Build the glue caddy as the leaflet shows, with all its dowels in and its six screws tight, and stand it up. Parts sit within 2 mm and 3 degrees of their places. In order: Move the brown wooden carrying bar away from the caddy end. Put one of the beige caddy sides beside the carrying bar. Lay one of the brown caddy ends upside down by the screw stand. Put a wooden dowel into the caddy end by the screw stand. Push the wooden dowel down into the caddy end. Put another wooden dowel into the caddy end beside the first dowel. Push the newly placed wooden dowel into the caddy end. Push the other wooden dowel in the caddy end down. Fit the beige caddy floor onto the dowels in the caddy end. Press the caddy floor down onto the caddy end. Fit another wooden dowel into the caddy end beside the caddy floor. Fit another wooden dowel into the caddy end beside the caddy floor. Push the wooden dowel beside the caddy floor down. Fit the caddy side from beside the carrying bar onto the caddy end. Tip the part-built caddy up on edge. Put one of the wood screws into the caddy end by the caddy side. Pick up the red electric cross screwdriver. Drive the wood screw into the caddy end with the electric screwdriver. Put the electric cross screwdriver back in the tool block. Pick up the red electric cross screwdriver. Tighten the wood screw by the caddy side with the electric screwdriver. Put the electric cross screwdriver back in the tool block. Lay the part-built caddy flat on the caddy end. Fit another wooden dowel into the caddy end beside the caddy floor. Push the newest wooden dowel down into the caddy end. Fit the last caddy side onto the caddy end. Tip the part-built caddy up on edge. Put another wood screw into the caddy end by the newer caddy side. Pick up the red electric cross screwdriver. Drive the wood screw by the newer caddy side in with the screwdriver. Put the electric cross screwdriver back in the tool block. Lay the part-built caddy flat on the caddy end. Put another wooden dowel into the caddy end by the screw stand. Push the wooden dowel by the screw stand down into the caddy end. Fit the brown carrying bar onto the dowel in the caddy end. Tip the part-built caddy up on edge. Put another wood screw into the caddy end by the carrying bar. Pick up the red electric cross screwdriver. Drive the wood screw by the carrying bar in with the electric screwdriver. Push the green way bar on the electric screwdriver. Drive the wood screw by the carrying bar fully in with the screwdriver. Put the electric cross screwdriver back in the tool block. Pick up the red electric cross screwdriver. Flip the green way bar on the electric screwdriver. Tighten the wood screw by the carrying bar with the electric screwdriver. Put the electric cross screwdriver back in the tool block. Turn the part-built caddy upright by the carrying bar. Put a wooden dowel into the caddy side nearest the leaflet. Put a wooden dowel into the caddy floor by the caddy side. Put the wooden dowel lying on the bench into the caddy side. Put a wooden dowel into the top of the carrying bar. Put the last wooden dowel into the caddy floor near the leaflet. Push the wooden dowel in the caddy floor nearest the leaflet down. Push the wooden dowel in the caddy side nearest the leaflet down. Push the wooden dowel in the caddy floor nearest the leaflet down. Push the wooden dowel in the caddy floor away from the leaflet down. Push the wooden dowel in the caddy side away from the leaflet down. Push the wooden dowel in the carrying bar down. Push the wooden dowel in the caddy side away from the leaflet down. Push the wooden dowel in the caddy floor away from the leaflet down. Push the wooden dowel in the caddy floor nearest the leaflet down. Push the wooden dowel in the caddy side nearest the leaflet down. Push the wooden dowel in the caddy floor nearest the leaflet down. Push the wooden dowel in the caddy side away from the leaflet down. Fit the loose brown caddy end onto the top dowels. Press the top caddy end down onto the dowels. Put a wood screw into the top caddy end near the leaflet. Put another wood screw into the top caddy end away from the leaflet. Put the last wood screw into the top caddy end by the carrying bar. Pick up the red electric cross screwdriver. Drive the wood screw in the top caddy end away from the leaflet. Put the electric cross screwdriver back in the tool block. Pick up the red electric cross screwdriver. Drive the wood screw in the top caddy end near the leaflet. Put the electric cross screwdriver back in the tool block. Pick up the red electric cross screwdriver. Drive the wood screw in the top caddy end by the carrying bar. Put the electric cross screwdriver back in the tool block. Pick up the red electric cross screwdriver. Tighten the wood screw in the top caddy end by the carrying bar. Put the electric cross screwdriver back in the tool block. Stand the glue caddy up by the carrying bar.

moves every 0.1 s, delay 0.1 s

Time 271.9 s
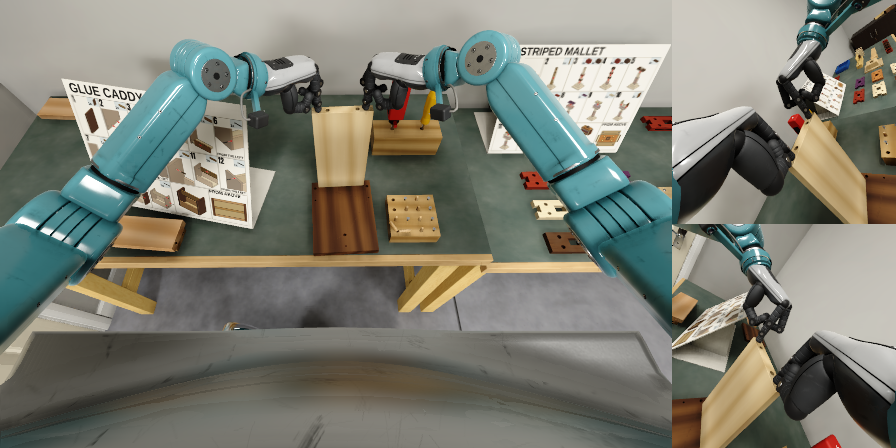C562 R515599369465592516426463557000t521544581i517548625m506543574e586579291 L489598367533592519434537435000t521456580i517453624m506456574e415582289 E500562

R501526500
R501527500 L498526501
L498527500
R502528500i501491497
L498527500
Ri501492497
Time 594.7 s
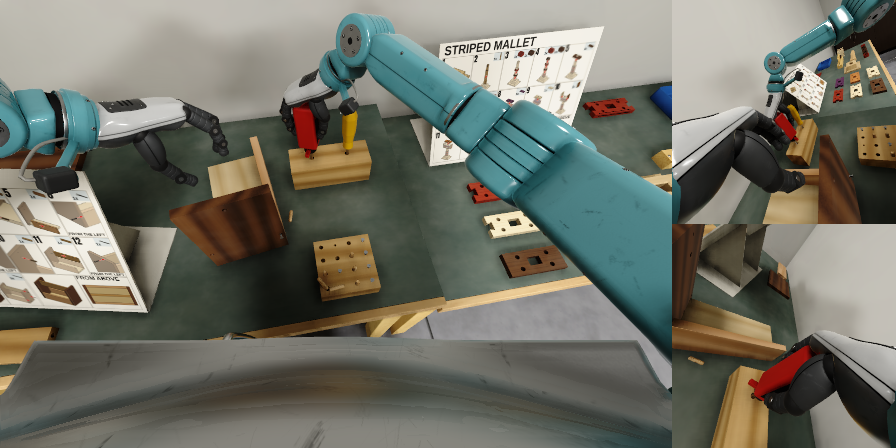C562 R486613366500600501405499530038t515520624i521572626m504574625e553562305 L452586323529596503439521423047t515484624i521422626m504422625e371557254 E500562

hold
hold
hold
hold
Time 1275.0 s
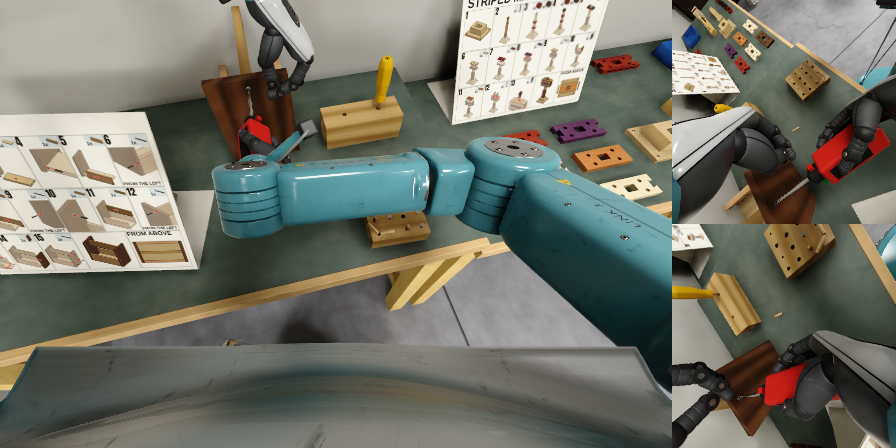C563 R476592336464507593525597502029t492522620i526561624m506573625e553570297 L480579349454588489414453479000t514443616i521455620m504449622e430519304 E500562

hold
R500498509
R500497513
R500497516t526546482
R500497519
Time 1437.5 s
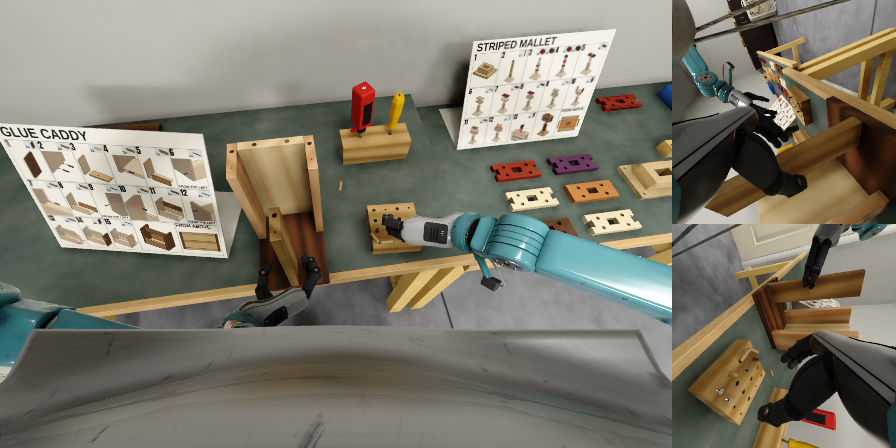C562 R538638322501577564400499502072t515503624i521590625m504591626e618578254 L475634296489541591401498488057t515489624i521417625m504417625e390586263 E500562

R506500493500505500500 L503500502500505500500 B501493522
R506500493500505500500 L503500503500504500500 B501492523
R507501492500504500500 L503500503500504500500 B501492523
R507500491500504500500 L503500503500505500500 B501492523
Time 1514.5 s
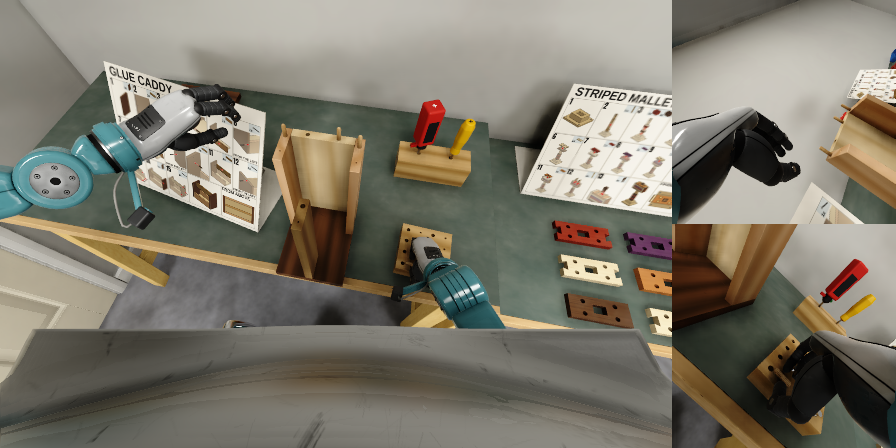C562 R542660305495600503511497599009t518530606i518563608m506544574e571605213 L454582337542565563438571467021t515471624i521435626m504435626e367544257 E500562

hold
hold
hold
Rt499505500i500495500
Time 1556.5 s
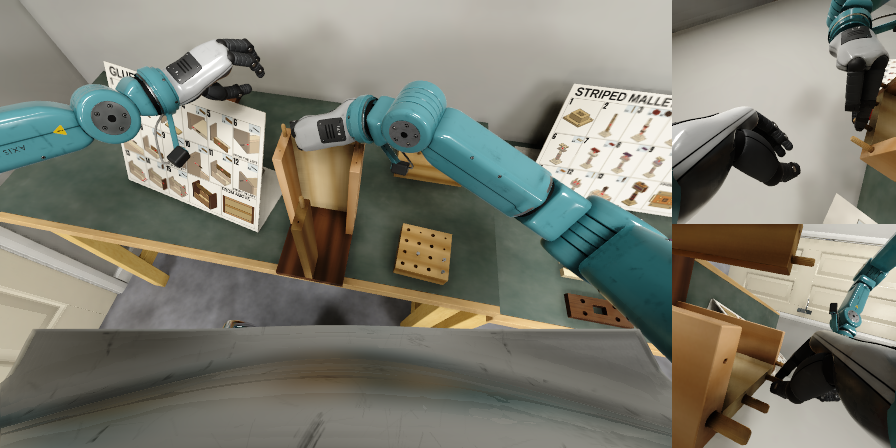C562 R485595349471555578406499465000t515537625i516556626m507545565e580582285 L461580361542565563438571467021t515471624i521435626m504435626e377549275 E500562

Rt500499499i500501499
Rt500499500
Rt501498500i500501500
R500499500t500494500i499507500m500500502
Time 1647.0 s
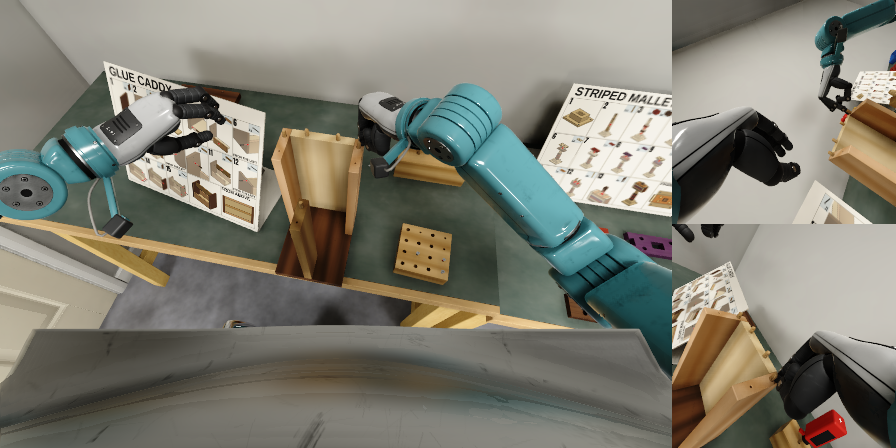C562 R511598342484596521463474589000t521545580i517552626m506544574e584589275 L450580333542565563438571467021t515471624i521435626m504435626e364541250 E500562

R497500499i500498499
R497495499
R497490499
R498488500
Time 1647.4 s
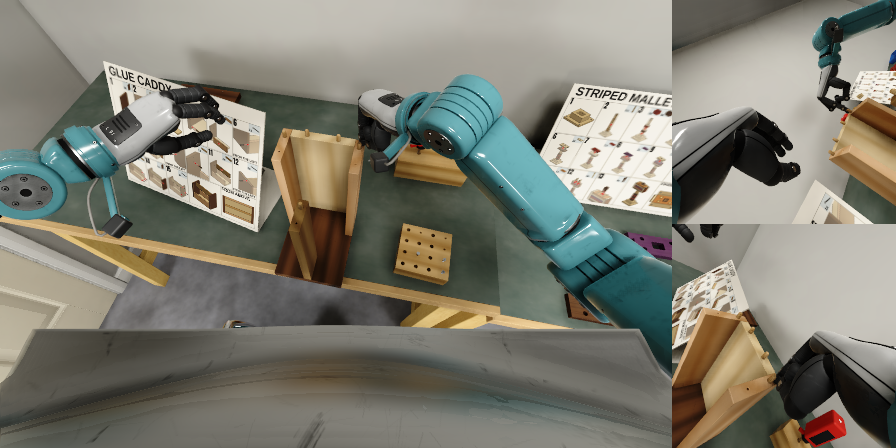C562 R511597342485597519462477590000t521545580i517549625m506544574e583589276 L450579333542565563438571467021t515471624i521435626m504435626e364541250 E500562

R499490501i500501500
R500491501
R499489501i500502501
R495488502
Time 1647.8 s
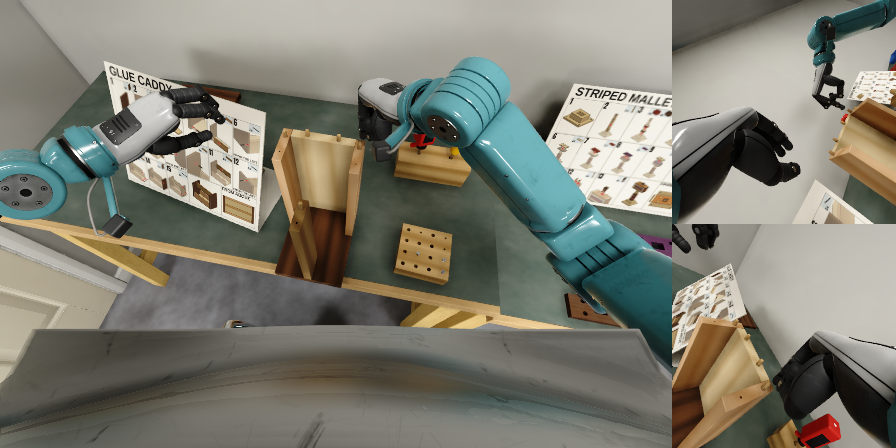C562 R511593342484597519462477589000t521544580i517547624m506544574e583587279 L450579333542565563438571467021t515471624i521435626m504435626e364541250 E500562

R490488503i500501500
R484491503
R481495502
R483498502
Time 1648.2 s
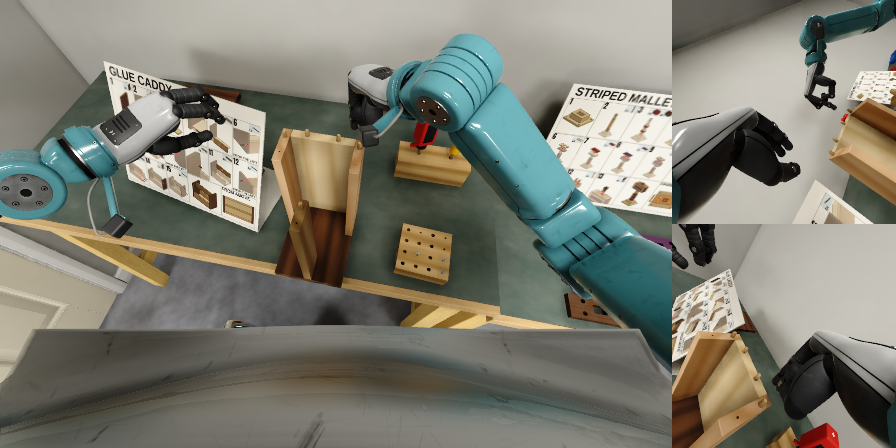C562 R506588343484597519462477589000t521544580i518546624m506544574e579585283 L450580333542565563438571467021t515471624i521435626m504435626e364541250 E500562

R487498502
R491499501
R493500500
hold
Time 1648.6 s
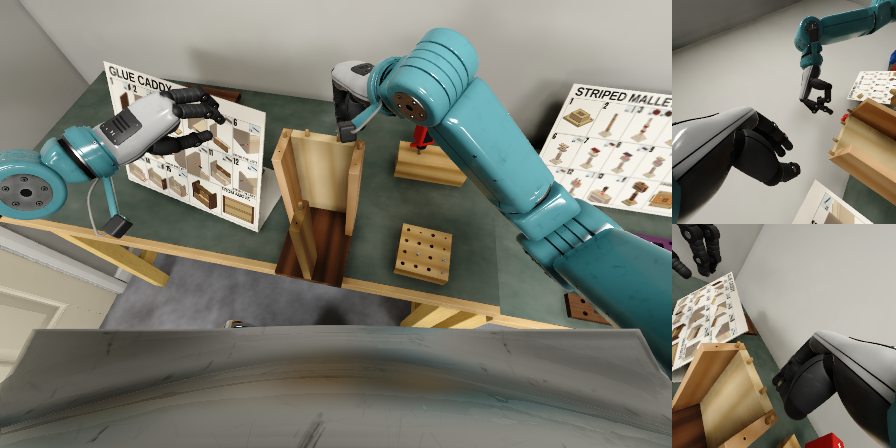C562 R500587344484597519462477589000t521544580i518546624m506544574e573585285 L450580333542565563438571467021t515471624i521435626m504435626e364541250 E500562

hold
hold
R503493501502500500500
R505484502503500501500
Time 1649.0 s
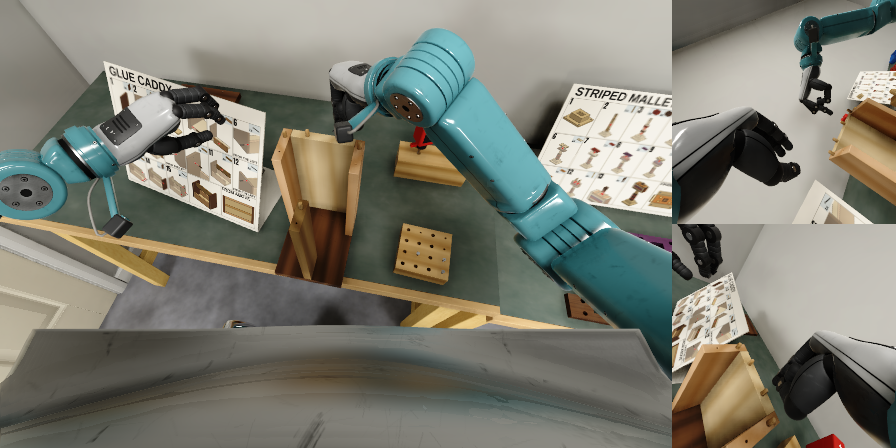C562 R500587344484597519462476589000t521544580i518546624m506544574e572585285 L450580333542565563438571467021t515471624i521435626m504435626e364541250 E500562

R508475503504500501500
R512471503505500501500
R516470503505500502500
R518473503505500502500
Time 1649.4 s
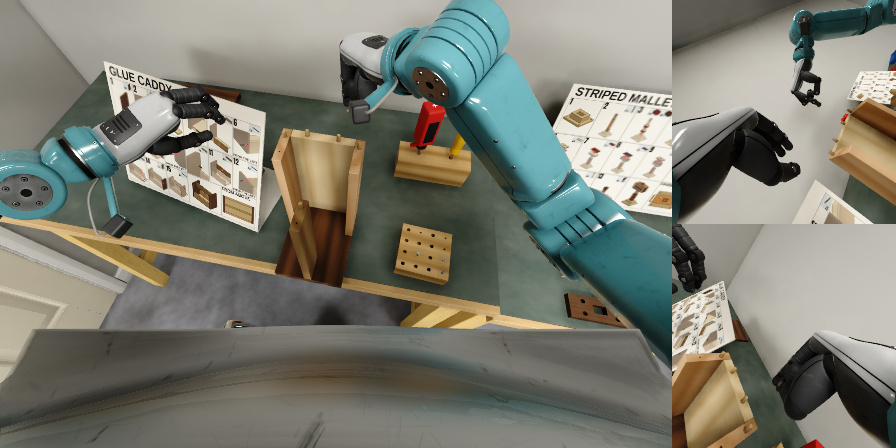C562 R505575346482595526462469587000t521544580i518546624m506544574e576581288 L450580333542565563438572467021t515471624i521435626m504435626e364541250 E500562

R522477505505500501500
R526479508504500501500
R528481509504500501500
R528482509504500501500e522491497
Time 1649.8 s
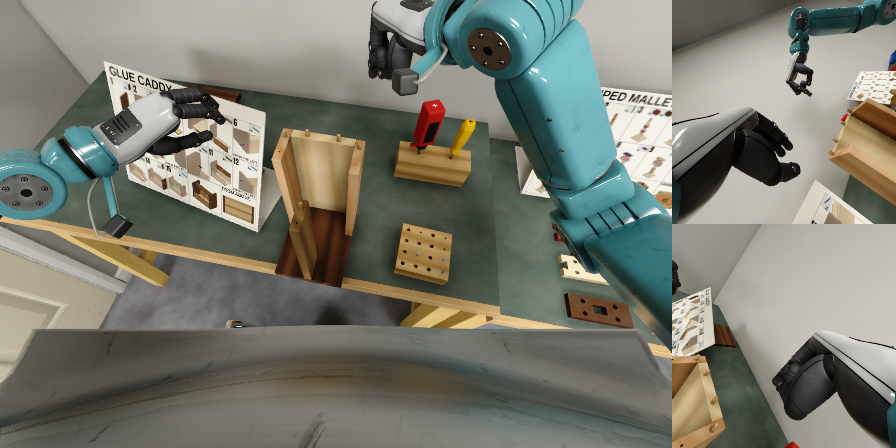C562 R516565349481592533463462585000t521544580i518546624m506544574e583577288 L450580333542565563438572467021t515471624i521435626m504435626e364541250 E500562

R527482509504500502500e521491496
R527482509504500502500
R527484509504500501500
R527484509504500501500
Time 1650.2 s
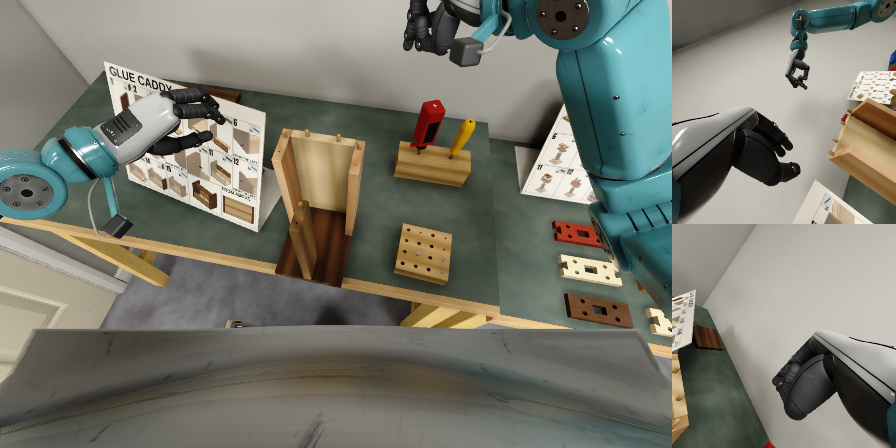C562 R527558353479590538464456582000t521544580i518546624m506544574e592574286 L450580333542565563438572467021t515471624i521435626m504435626e364542250 E500562

R528484510504500501500
R529484510504501501500
R528483510505501502500
R528482510505500502500
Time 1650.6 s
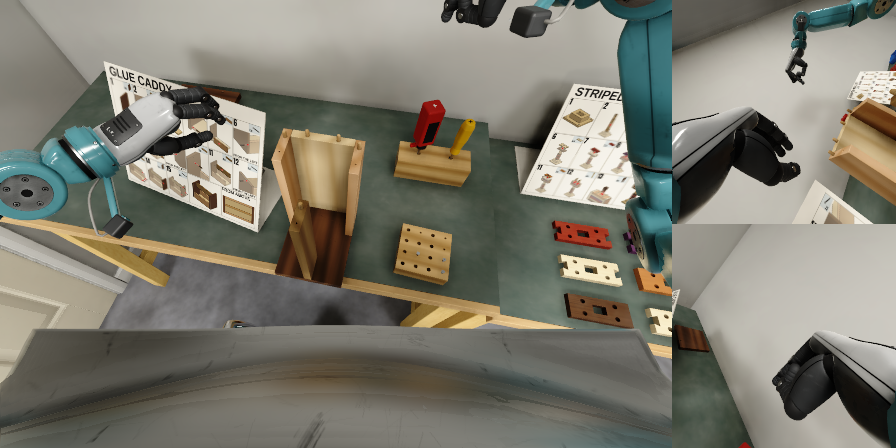C562 R538551357478587543465451580000t521544580i518546624m506544574e597572284 L450580333542565563438572467021t515471624i521435626m504435626e364542250 E500562

R528482510504500501500
R528482509504500501500
R528482509504500501500
R528481509504500501500
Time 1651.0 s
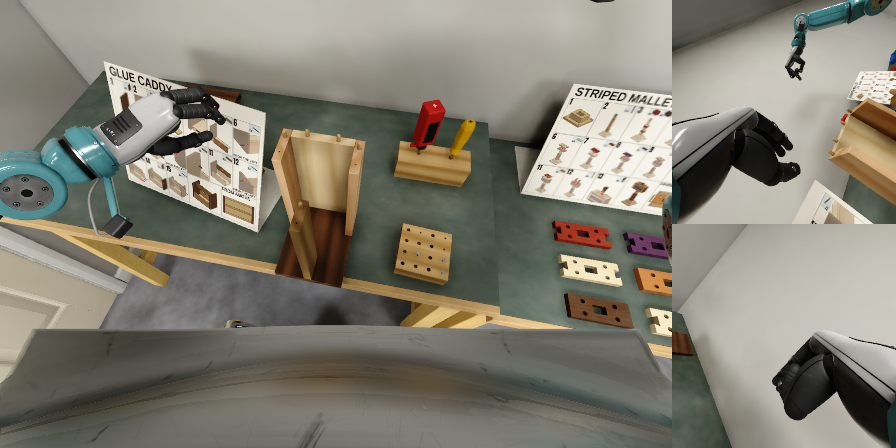C562 R550543361476584549466446577000t521544580i518546624m506544574e603568282 L450580333542565563438572467021t515471624i521435626m504435626e364542250 E500562

R528480509504500501500
R528480510505500501500
R529482509505501501500
R528484507504501502500
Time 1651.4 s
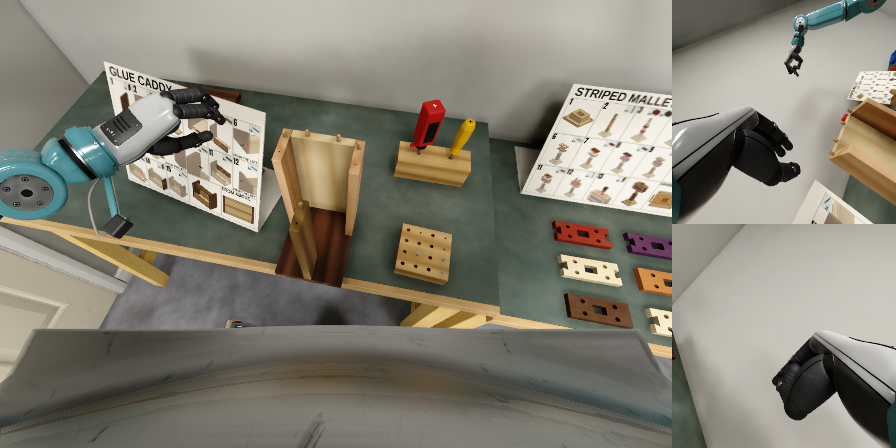C562 R562535365474580554467440573000t521544580i518546624m506544574e607564280 L450580333542565563438572467021t515471624i521435626m504435626e364542250 E500562

R524486505503500502500
R518489505503500501500
R513493504
R508496503501500500500
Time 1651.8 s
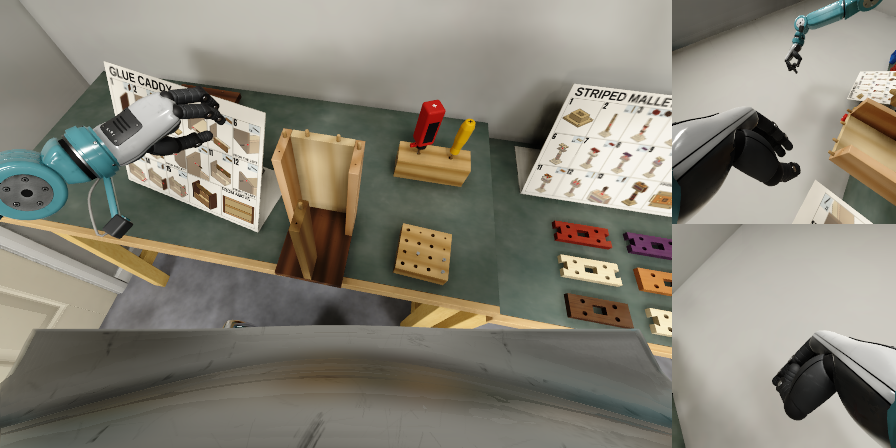C562 R572529368473577558468436570000t521544580i518546624m506544574e610561279 L450580333542565563438571467021t515471624i521435626m504435626e364542250 E500562

R504497501501500500500
hold
R500500500
hold
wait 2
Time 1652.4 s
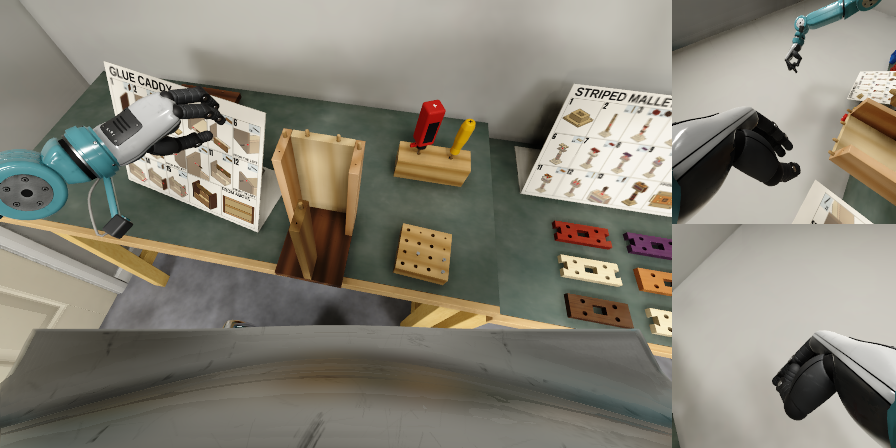C562 R573528368473576559468436570000t521544580i518546624m506544574e610560279 L450580333542565563438571467021t515471624i521435626m504435626e364542250 E500562

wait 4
R499500500 L500498502501499499500
L499494506502498499500
L498491510504497499500
L496487515506496499500
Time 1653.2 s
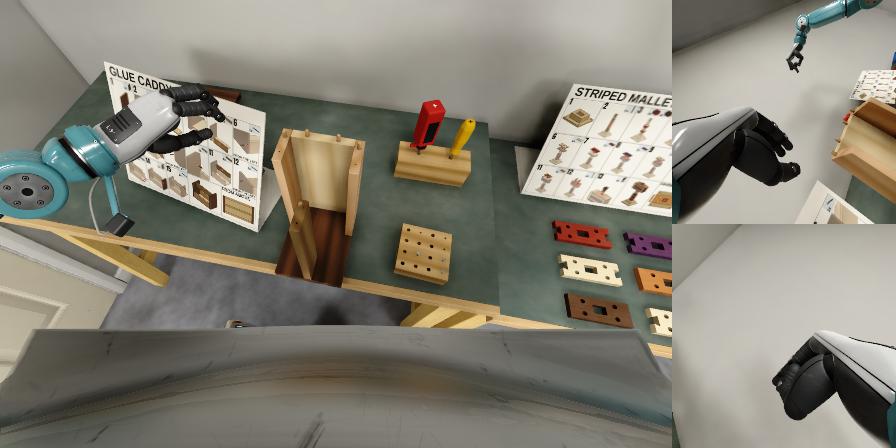C562 R573528368473576558468436570000t521544580i518546624m506544574e610561279 L450579334542564565439572467021t515471624i521435626m504435626e364542250 E500562

L494483519507494498500
L492480522508492498500
L490478524508490499500
L487476527509488499500
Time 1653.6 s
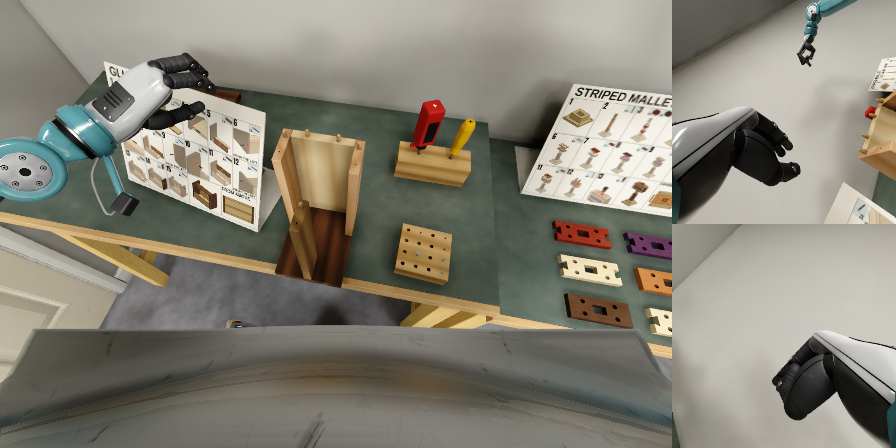C562 R573528368473576559468436570000t521544580i518546624m506544574e610560279 L447571342537556574444577470021t515471624i521435626m504435626e365542253 E500562

L483476530508485500500e503505509
L479477531507483500500e504506510
L476480530505482501500e504505510
L473482529503481503500e505504511
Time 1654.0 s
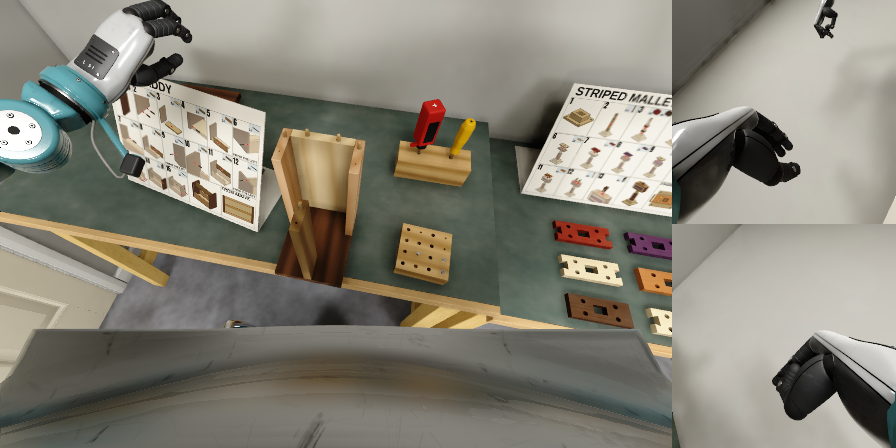C562 R573528368473577558468436570000t521544580i518546624m506544574e610560280 L438559357518546587452581467021t515471624i521435626m504435626e367544258 E500562

L471487527500480504500e505505511
L470492525496480505500e506505512
L472498521492481506500e506505512
L474503516488483506500e506505511
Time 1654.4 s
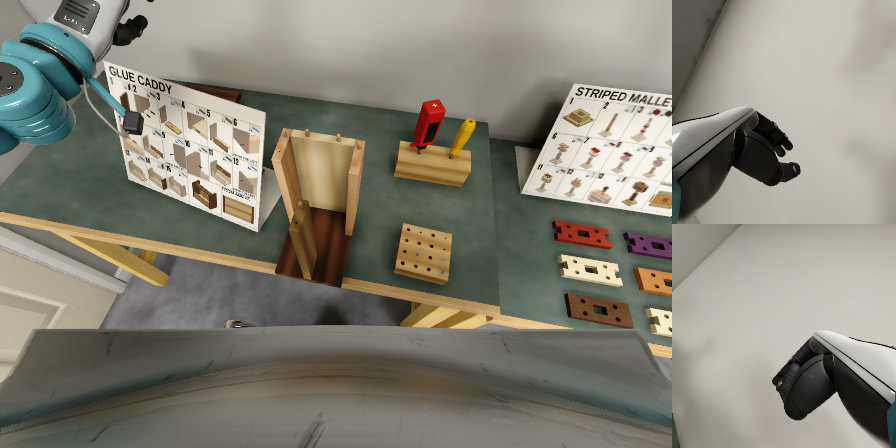C562 R573528368473576558468436570000t521544580i518546624m506544574e610560279 L424555368489548587458577452021t515471624i521435626m504435626e369546263 E500562

L478509511485486507500e506506511
L483513506482490508500e506506510
L488515502480494508500e506505510
L490517500479496507500e507505511
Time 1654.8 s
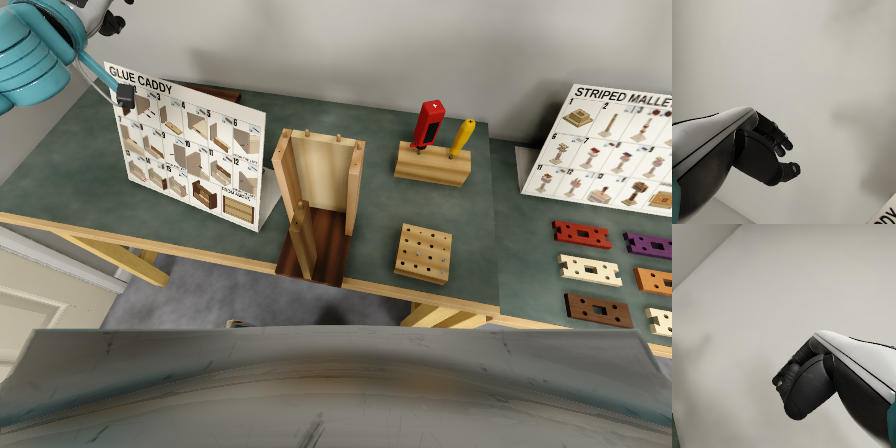C562 R573528368473576559468436570000t521544580i518546624m506544574e610560279 L415560372469565570462559429021t515471624i521435626m504435626e372548267 E500562

L490519499476497506500e510507515
L490520498473498505500e513508518
L494520495472501504500e514508520
L500519490472505503500e515507519
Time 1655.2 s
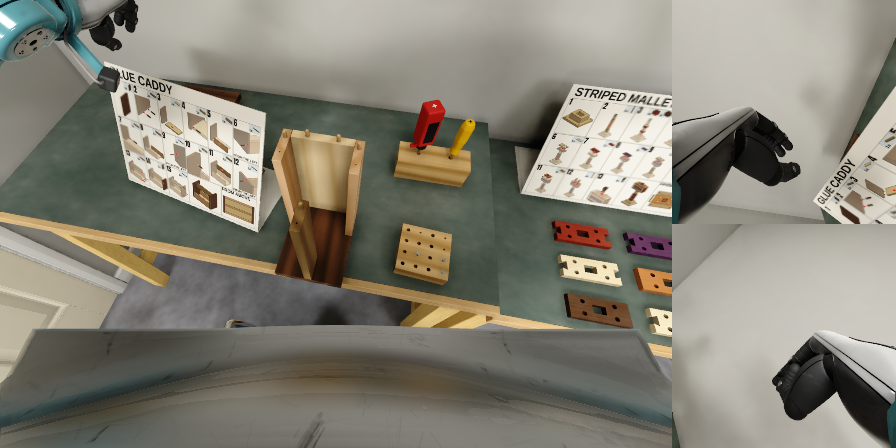C562 R573528368473576559468436570000t521544580i518546624m506544574e610561280 L410569370461582541461525412021t515471624i521435626m504435626e377552274 E500562

L507516487474509501500e515506517
L511511485477511499500e513504515
L512509485481512498500e512504512
L512505487484512497500e510504510
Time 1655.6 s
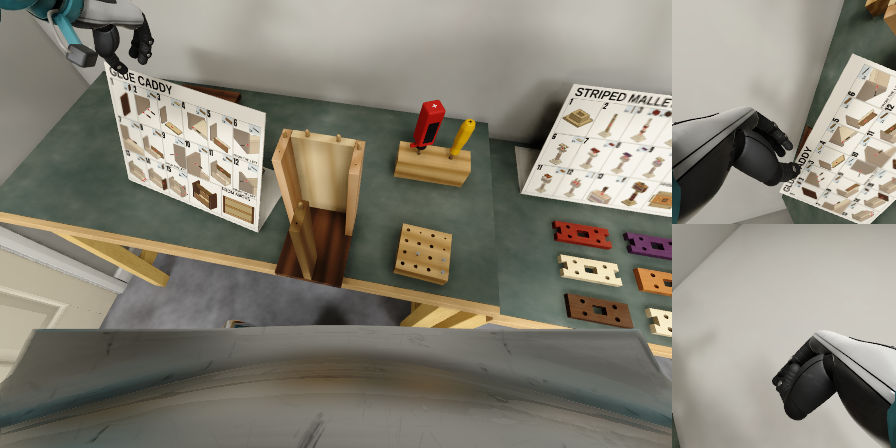C562 R573528368473576559468436570000t521544580i518546624m506544574e610561279 L414575363464592514448493415021t515471624i521435626m504435626e383554281 E500562

L510503489488511497500e508502508
L507502492492508498500e506502506
L505501496495505499500
L502501498
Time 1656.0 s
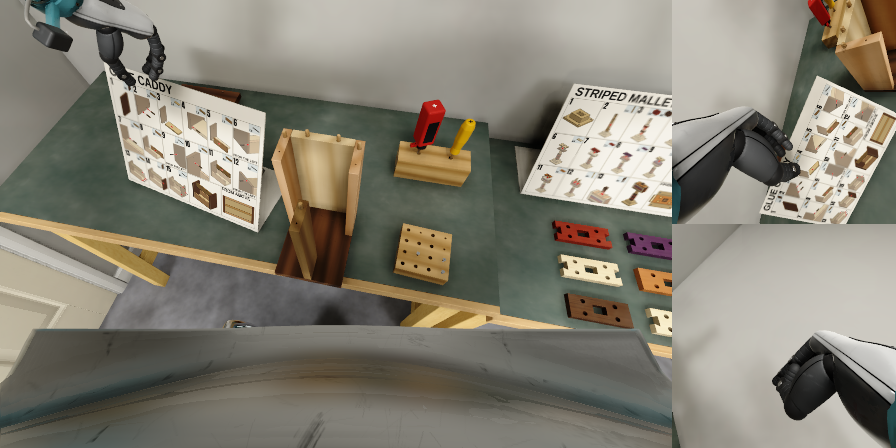C562 R573528368473576559468436570000t521544580i518546624m506544574e610560279 L418577359468595504436482425021t515471624i521435626m504435626e385554283 E500562

hold
hold
B500501499
B500506496
B501513491
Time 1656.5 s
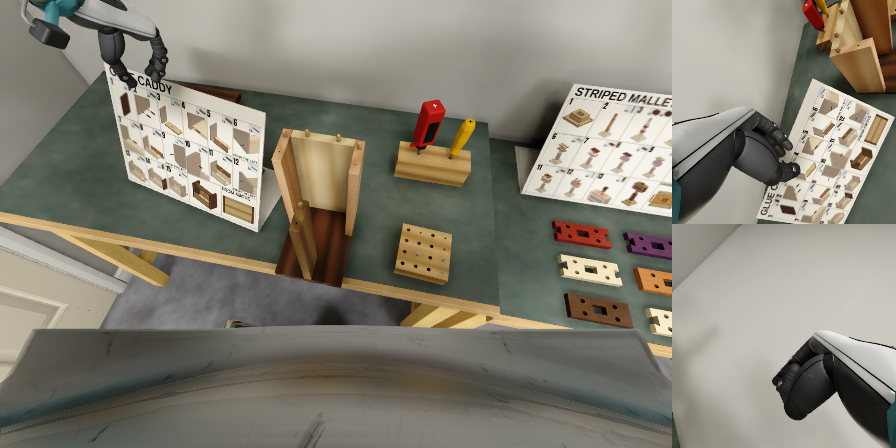C562 R573528368473576559468436570000t521544580i518546624m506544574e610561279 L418577359468595504435481426021t515471624i521435626m504435626e385554283 E500562

B502520487
R498500501 B502527482
B502534477
B503540473
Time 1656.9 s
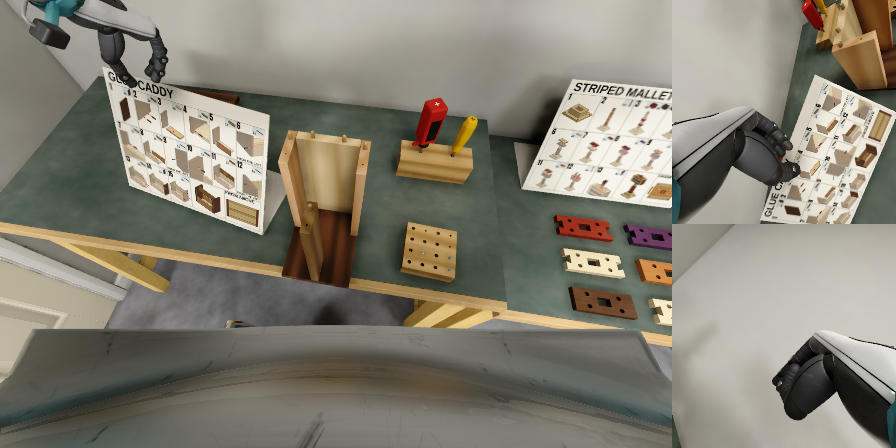C562 R576527373473576559469436570000t521544580i518546624m506544574e612559283 L420575364468595504435481426021t515471624i521435626m504435626e387553289 E500562

B504545470
B505550466
B505554463
B505558460
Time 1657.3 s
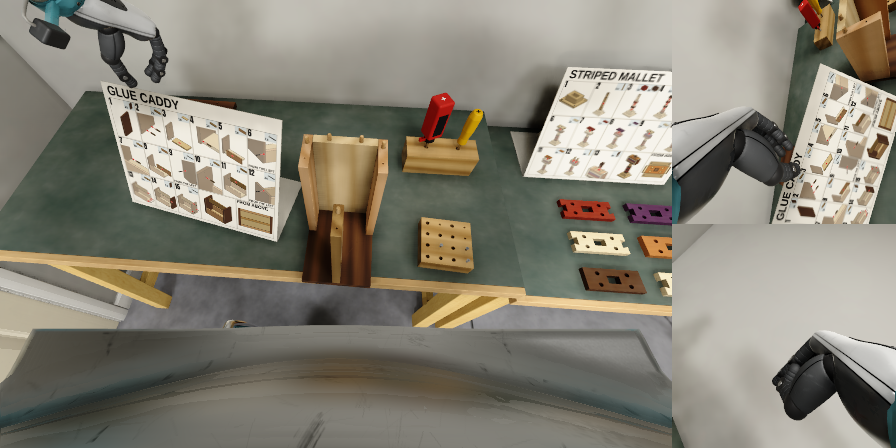C562 R575531367475576560471435571000t521544580i518546624m506544574e606564275 L419580363468595505433481428021t515471624i521435626m504435626e382558291 E500562

B506562458
B507566456
B507568454
B507569453
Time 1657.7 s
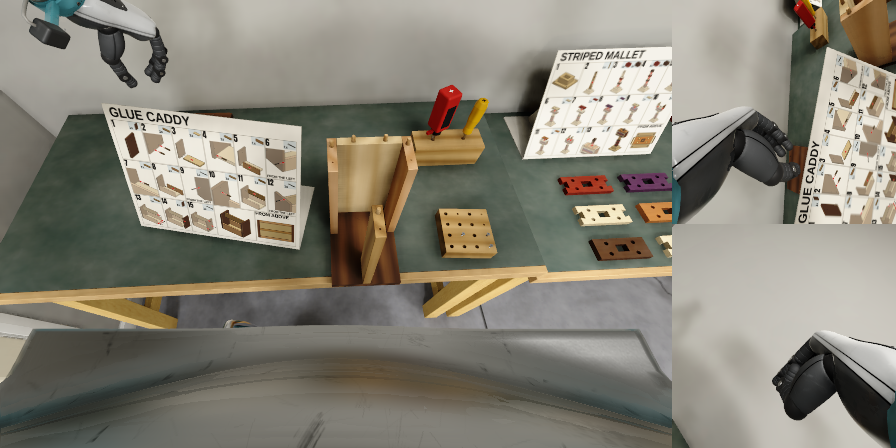C562 R573527371474576559470435570000t521544580i518546624m506544574e608560282 L417576364468595504434481427021t515471624i521435626m504435626e383554290 E500562

R500500500 B507569453
B507569453
B507569453
B507567454
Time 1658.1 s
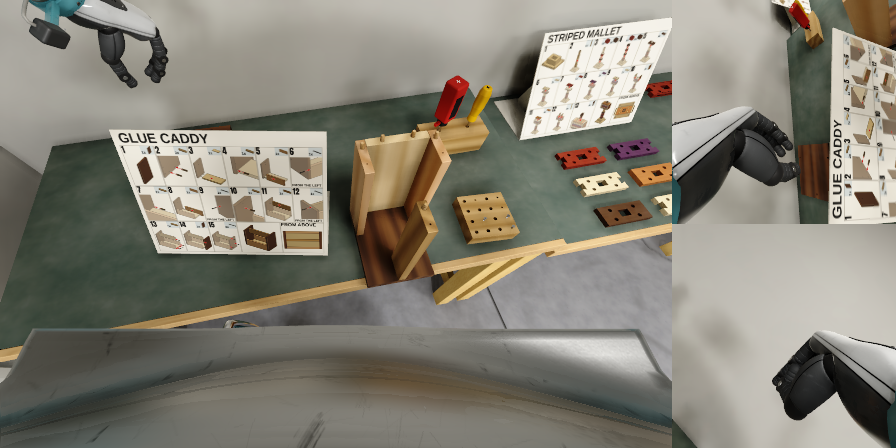C562 R572529370474576559469435570000t521544580i518546624m506544574e608561280 L417577362468595504435481427021t515471624i521435626m504435626e383555287 E500562

B507565455
B506563457
B505559460
B505555463
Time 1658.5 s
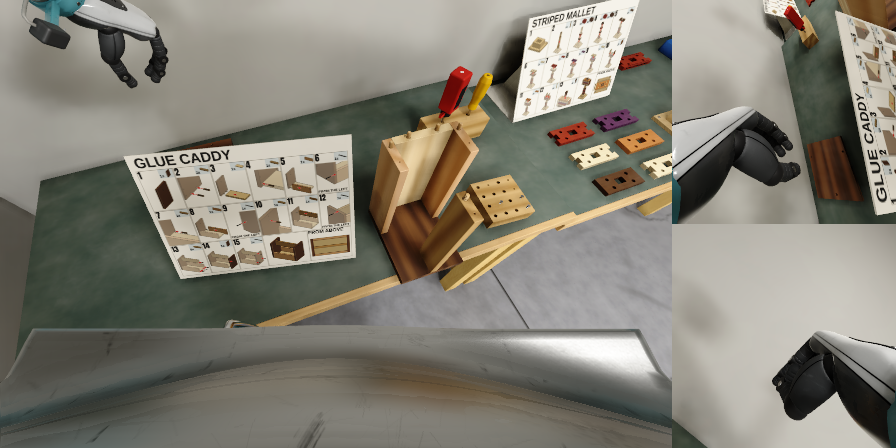C562 R573525367475576559471435571000t521544580i518546624m506544574e605557276 L417573363468595505433481428021t515471624i521435626m504435626e380551291 E500562

B505551465
B504545469
B503539473
B503534477
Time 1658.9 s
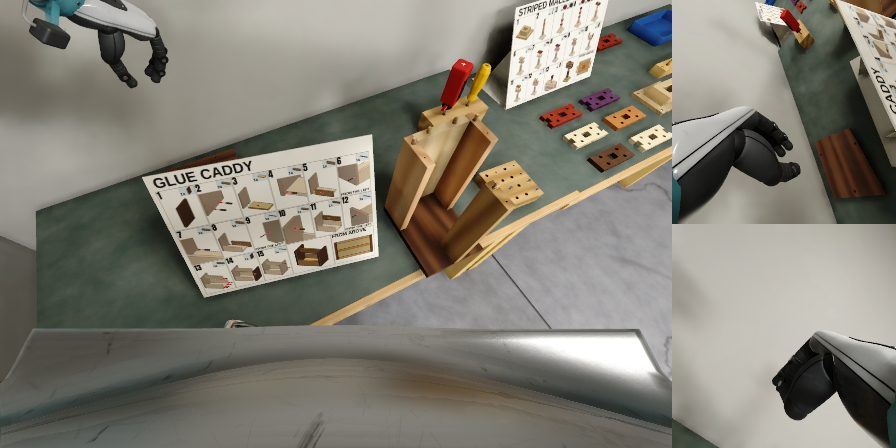C562 R572530370473576559469436570000t521544580i518546624m506544574e609562281 L417579361468595504435481426021t515471624i521435626m504435626e384556286 E500562

B502528481
B501521486
B501514491
B500507495
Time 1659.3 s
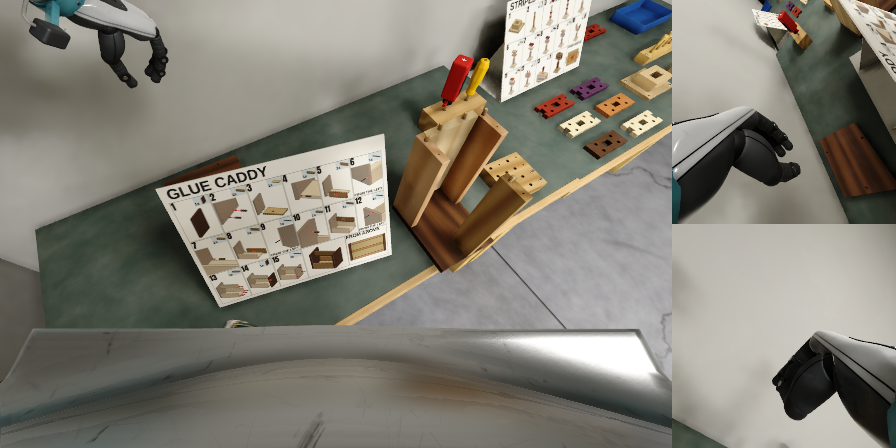C562 R580529372473576559468436570000t521544580i518546624m506544574e616561282 L424577362468595504435481426021t515471624i521435626m504435626e392555287 E500562

hold
hold
hold
hold
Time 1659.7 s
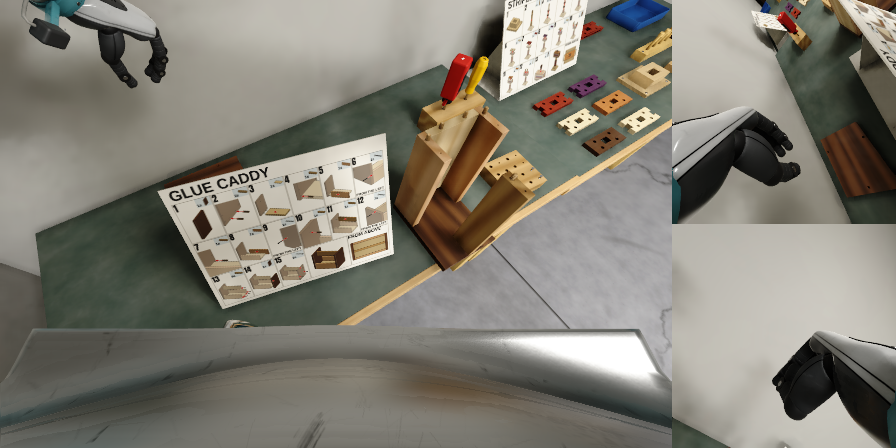C562 R577526370473576558468436569000t521544580i518546624m506544574e615558281 L422574359468595503436481426021t515471624i521435626m504435626e390552284 E500562

hold
R500502500 L500502500
R500507500e502505500 L500506500e501508501
R500513501e503511500 L500513500e501516502
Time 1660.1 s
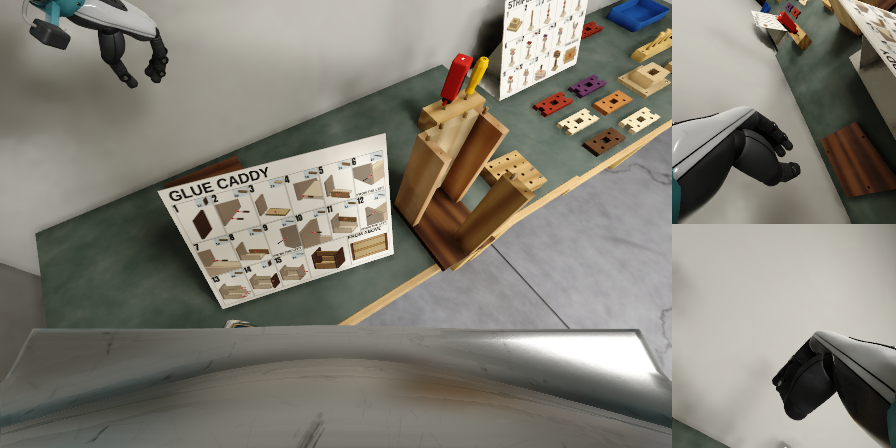C562 R577526370473576558468436569000t521544580i518546624m506544574e615559281 L422575359468595503436481426021t515471624i521435626m504435626e390553284 E500562

R500519501e503517501 L500519501e501522503
R500523501e503521500 L500523501e500525502
R500527500e504524498 L501527500e500527501
R500526500e504523498 L500526500e499526501
